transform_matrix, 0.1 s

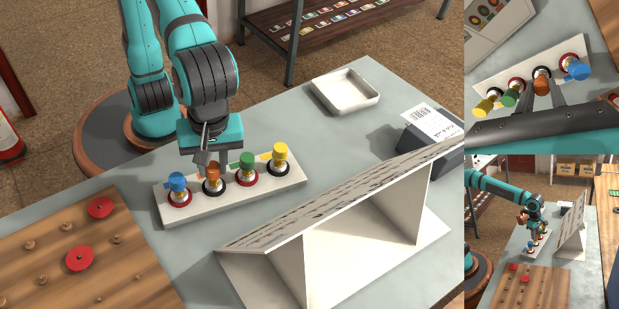R 578 -337 85, 0 0 -100, -74 -67 0, 29. Camera 866 -693 664, -36 54 -76, 83 55 -1
matrix: 0.671 -0.741 0.000 0.578 -0.741 -0.671 0.002 -0.337 -0.001 -0.001 -1.000 0.085; gripper: 0.029

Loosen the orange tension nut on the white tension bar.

matrix: 0.672 -0.741 0.000 0.579 -0.741 -0.672 0.003 -0.337 -0.002 -0.002 -1.000 0.086; gripper: 0.043
